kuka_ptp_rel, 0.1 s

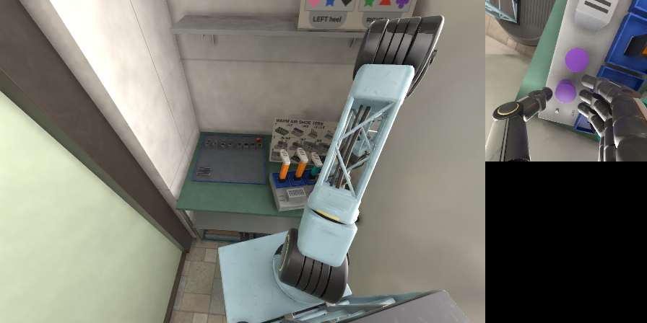R joints 33 37 -18 126 32 24 -88, 395 -375 126, -1 5 -100, 99 16 0, 50, tips 0 -38 176, 30 35 178, 0 35 178, -30 35 178. Torso joints 605. Base. Camera 15 186 951, 62 -14 -77, -22 -98 0

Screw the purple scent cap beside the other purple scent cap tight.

PTP_REL {A1 0.06, A2 0.14, A3 0.06, A4 -0.09, A5 0.04, A6 -0.07, A7 -0.03}
GRIP(47.2)
SET_thumb({thumb_x 0.0, thumb_y 1.7, thumb_z 0.0})
SET_index({index_x 0.0, index_y -1.3, index_z -0.1})
SET_middle({middle_x 0.0, middle_y -1.9, middle_z -0.1})
